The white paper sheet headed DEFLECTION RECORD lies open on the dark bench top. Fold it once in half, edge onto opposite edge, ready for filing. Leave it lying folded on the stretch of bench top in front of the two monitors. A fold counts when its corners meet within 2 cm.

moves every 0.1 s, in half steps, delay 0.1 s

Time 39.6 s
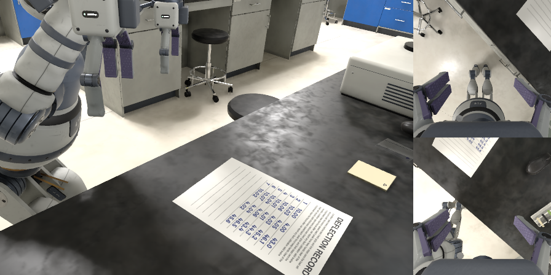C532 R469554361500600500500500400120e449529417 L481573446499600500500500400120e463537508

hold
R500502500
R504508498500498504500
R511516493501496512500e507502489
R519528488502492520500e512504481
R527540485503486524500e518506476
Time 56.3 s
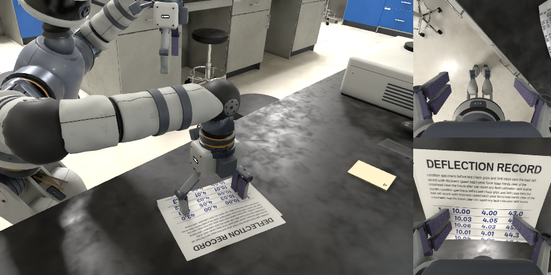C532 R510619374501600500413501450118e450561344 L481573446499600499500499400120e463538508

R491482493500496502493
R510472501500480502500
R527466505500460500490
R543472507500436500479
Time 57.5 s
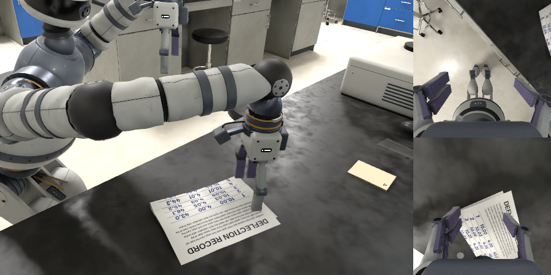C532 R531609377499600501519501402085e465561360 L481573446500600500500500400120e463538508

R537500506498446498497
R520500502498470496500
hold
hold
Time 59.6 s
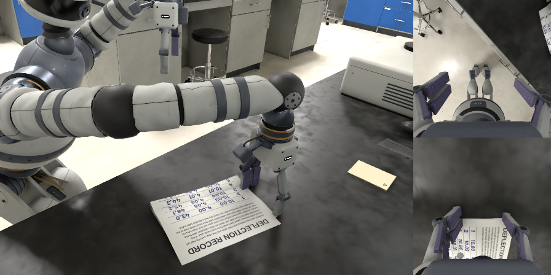C532 R537616379500600500550500413082e471565367 L481573447500600500500500400120e463538508

R497508506
R497508506500500500509
R497504506
R497504506500500500503e499506494
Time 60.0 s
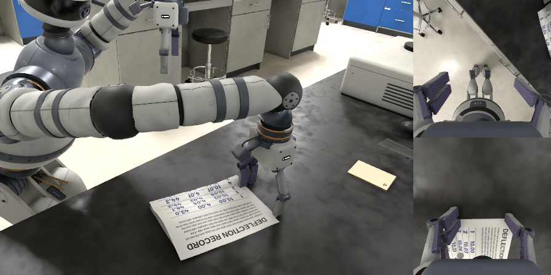C532 R536616380500600500550500413092e470564367 L481573446499600500500500400120e463538508

R497504506
R497504506500500500503
R495504507
R495504507500500500503
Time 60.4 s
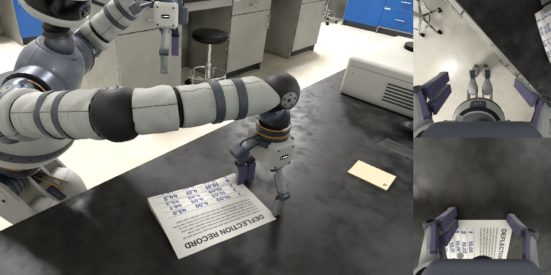C532 R536617381500600500550500413099e470565366 L481573446500600500500500400120e463538508

R497504506
R497504506500500500503
R497504508
R497504506
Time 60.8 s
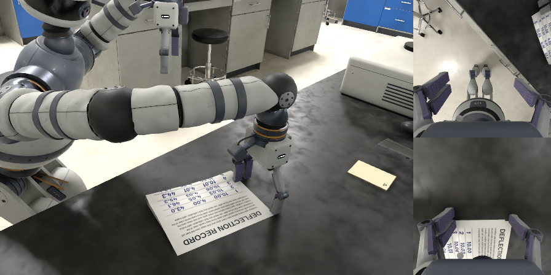C532 R535617383500600500550500413106e470565365 L481573446499600500500500400120e463538508

R497504506
R497504506
R497506506
R497506506
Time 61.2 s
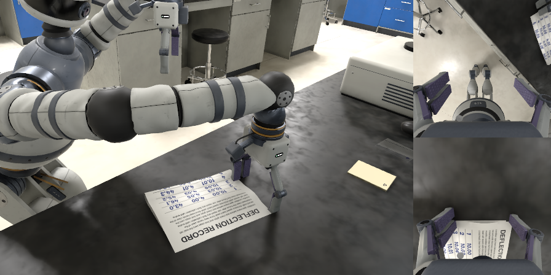C532 R534617384500600500550500413106e469565365 L481573446500600500500500400120e463538508

hold
hold
hold
R500494502
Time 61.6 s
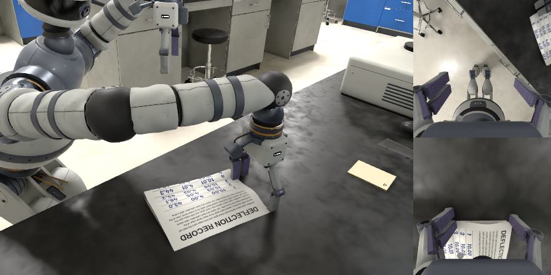C532 R534617385500600500550500413106e469564365 L481573446499600500500500400120e463538508

R500484502500500500490
R500470500500500500490
R500464500500500500480
R500468500
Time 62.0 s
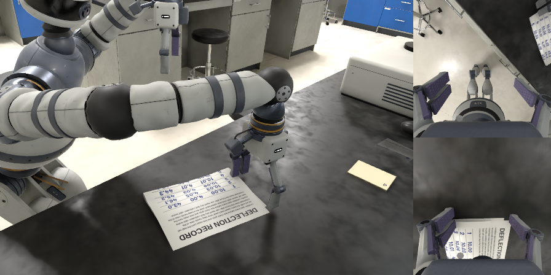C532 R534614385500600500550500413103e469562366 L481573446499600500500500400120e463538508

R500476500
R500486500
hold
hold
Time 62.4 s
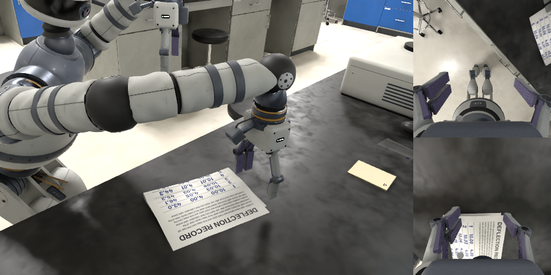C532 R533610385500600500550500413086e469561367 L481573446500600500500500400120e463538508

hold
R489502493500500500524
R476504486500498500500
R461504476
R453506471e464506442
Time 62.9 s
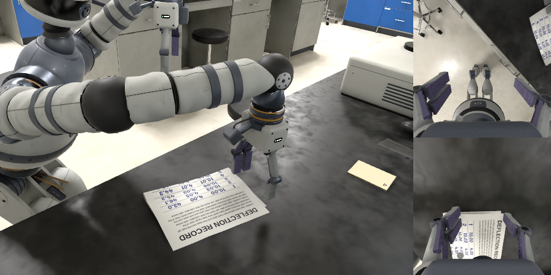C532 R531610383500600500551499414086e466560361 L481573446499600500500500400120e463538508

R446506468500498500500
R446510468
R455514471502498502500
R467522477502498502500
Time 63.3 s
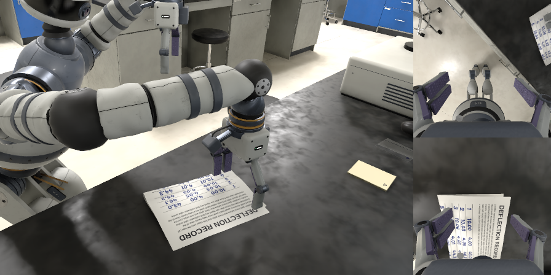C532 R522611378501600499552499414110e459561352 L481573446499600499500499400120e463538508

R483528488
R492530497
R498524500
R500518500500498502500 L502500500500500500491
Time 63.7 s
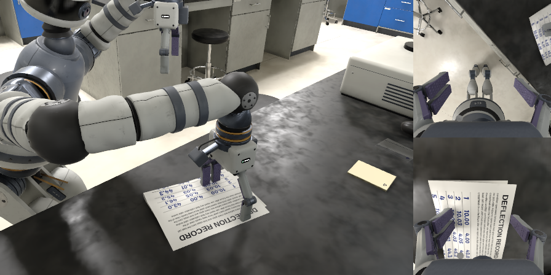C532 R517616375501600500552500415110e456563347 L481573446499600500500500400120e463538508

R500508500500492502500 L507504491498506496500
R500504502500482500500 L514508482497512494468
R500504504498466500500 L526514465495522488500
R501504506498452500500 L537518452490532483460
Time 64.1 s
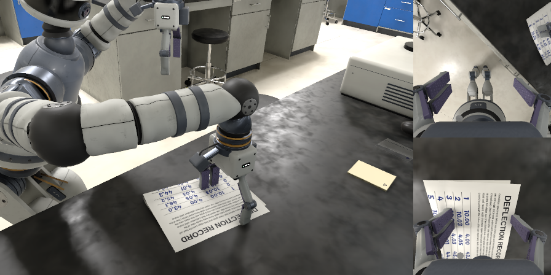C532 R517618375500600501557501418110e456564347 L482573445501600499496499400112e463538507

R501504508498442500500 L546524441488538479471
R501504508500440498500e504512498 L548526439488540479467
R501504508500438498500 L550526436488542477500
R501504506500438500500 L550528436488542477477
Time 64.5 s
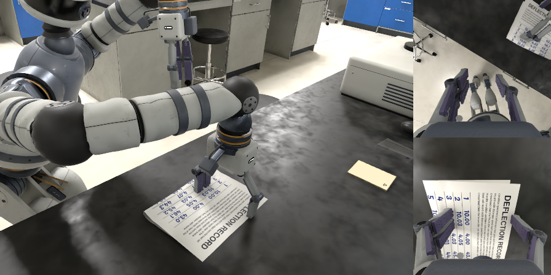C532 R518618377500600500582500442110e457564348 L490578435511599491473494404047e466541502

R503504508498438500500 L548534437488540477500
R503504508498438498500 L546540439488538477489
R501504508500438498500 L544546441488538479500
R501504508500436498500 L544552443488538479493
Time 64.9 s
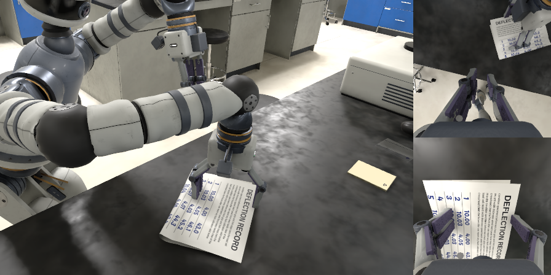C532 R518618379500600500599500485110e458565349 L500585421522595477444493417017e470549497

R501504508500436500500 L544554443488538479500
R503504508500438498500e504510500 L542554443488538479500
R503504508500440498500 L541550447488534481500
R501504506500444498500 L537548452488532481491
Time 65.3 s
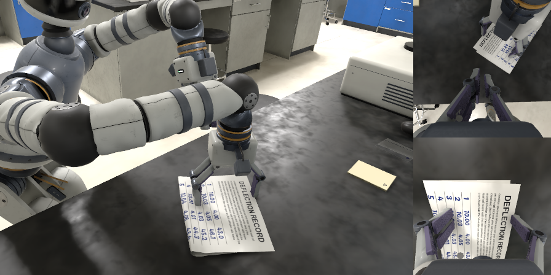C532 R518618380500600500596500526110e459566349 L509595410526590464425496434008e474557494

R503504506500456500500 L530538461490526485500
R502504504500470498500 L521526474493518489500
R502504502500484498500 L512514485
hold
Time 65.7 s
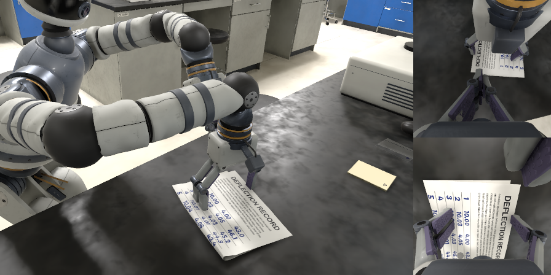C532 R518618381499600500587501550110e459566350 L513602404528586456416500446000e476562492

hold
hold
R502504502500500500495
R506506501500500500490
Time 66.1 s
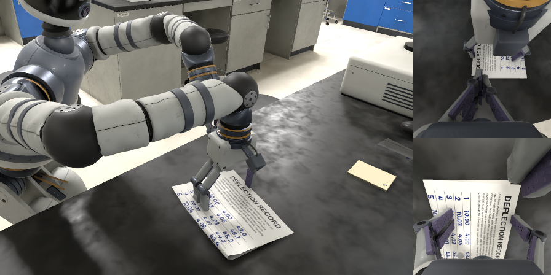C532 R518618381500600500585501552110e459566350 L514602403528585455415500447000e476563492

R508504503502500498490
R508504503502500498490
R509504505500500498490
R509508505
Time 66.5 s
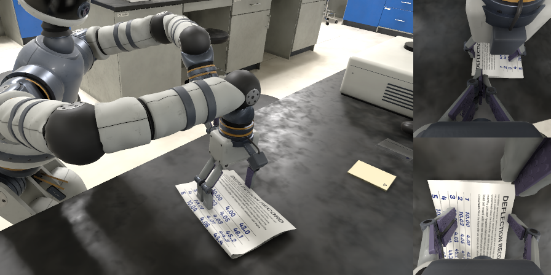C532 R519617382499600500585501552101e460566351 L514602403528585455415500447000e476563492

R509506505
R508504503502500498496
R508506503
R508506503
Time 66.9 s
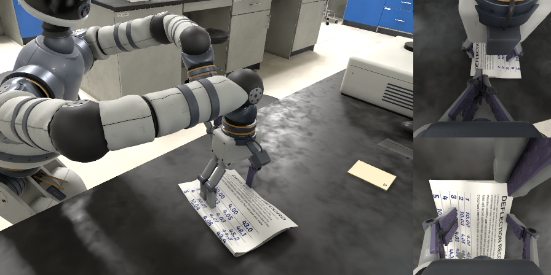C532 R520617383499600499585501552098e461565352 L514602403528585455415500447000e476563492

hold
hold
hold
L507504493
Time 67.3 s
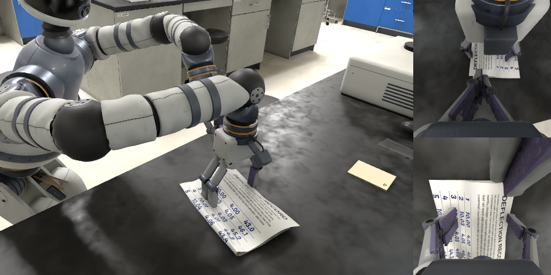C532 R521617383499600500585501552098e461565353 L514602403528585455415500447000e476563492

L515510488
L524518479
L531522475
L535524470
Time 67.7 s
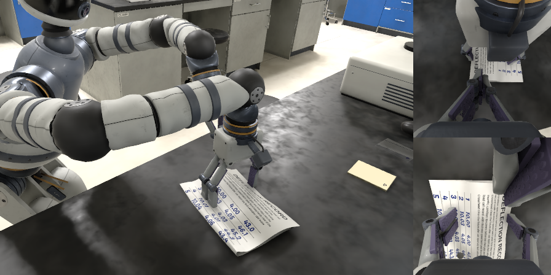C532 R521617383500600500585501552098e461565353 L517605401528585455415500447000e476565489

L533524470
L524522479
L515522486
L508522495
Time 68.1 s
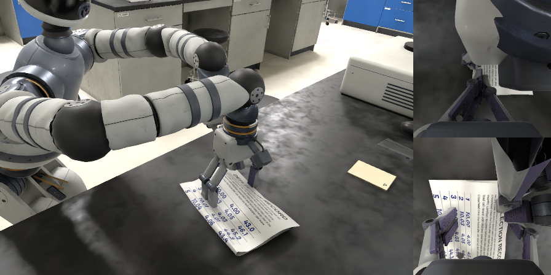C532 R521617383500600500585501552098e461565353 L522609396528585455415500447000e474569480

L504522498
L500518500
L500514500
L500508500500502500500
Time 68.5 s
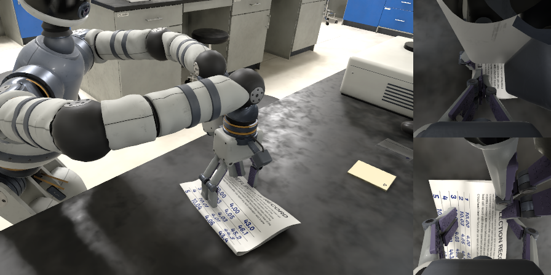C532 R521617383500600500585501552098e461565353 L523613395528585455415500447000e474571480

hold
hold
hold
R504496500
R504484498502500500490
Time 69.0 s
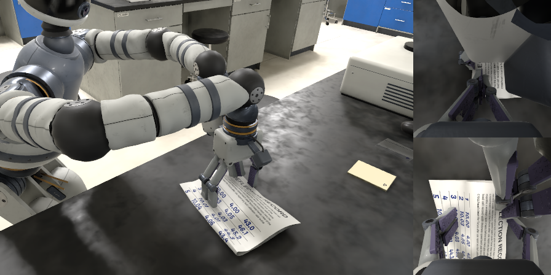C532 R521617383500600500585501552098e461565353 L523613395528585455415501448000e474571480

R506468495502500500490
R504458496500500498460
R500460498500500496460
R496470502501500494460
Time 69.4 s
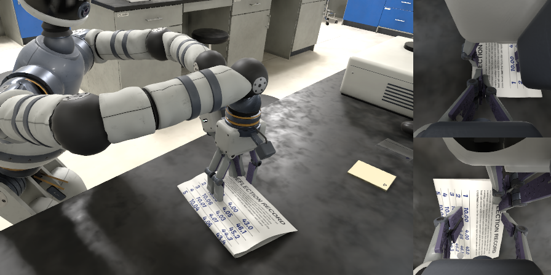C532 R522610382500600500585500552066e461563353 L523613395528585455415501448000e474571480

R490484505505500493460e486502483
R489492509507500491460
R489498509505500493481
hold
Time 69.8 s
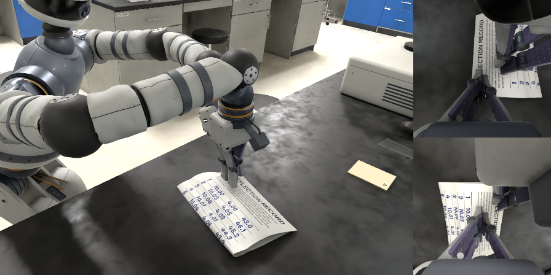C532 R520607384506600503585493552000e459562351 L523613395528585455415501448000e474571480

hold
hold
R500500500500500500500 L500500500500500500500
hold
hold
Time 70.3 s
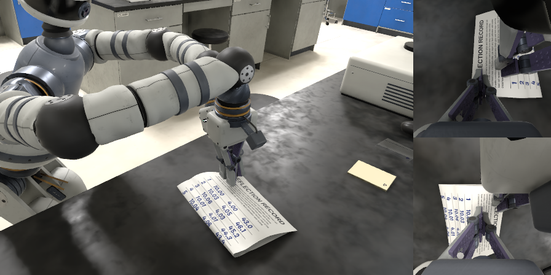C532 R519607384506600504585493552000e458562350 L523613395528585455415501448000e474571480

hold
hold
R492504505504500496500
R485508510505500491500
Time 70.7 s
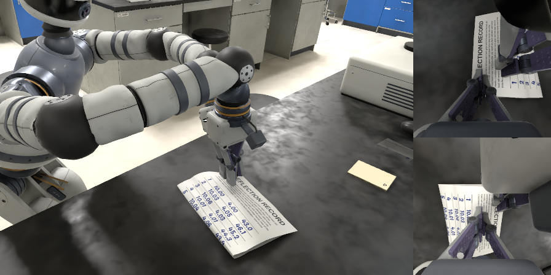C532 R519607385507600504585491552000e457563349 L523613395528585455415501448000e474571480

R483520506
R486530499500500500500
R491536493495500511500
R493530491492498515500
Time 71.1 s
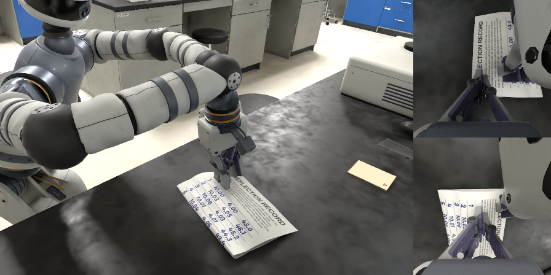C532 R516611385510599505585489552000e454564346 L523613395528585455415501448000e474571480

R493522487490500519500
R492514481488500519500
R489508475488500521500
R487502471486500522500
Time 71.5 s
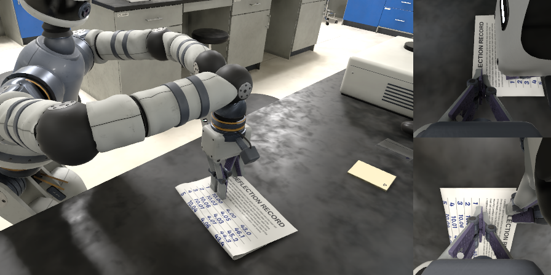C532 R515615382497600498585503552000e458564349 L523613395528585455415501448000e474571480

R485502469484500524500
R485504469482500524500e521486530
R487504469481500528500e524482540
R487504469479500532500e527484547
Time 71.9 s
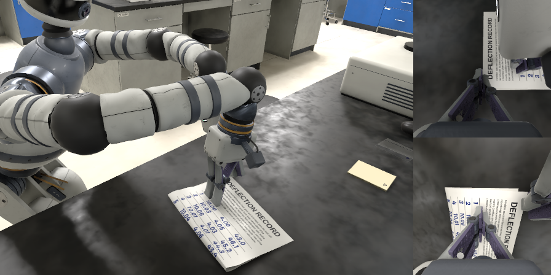C532 R512615377482598489583522551000e461563353 L523613396528585455415501448000e474571480

R489504475481500530500e527490547
R492504481484500522500e522490540
R497504488491500511500e511492523
hold
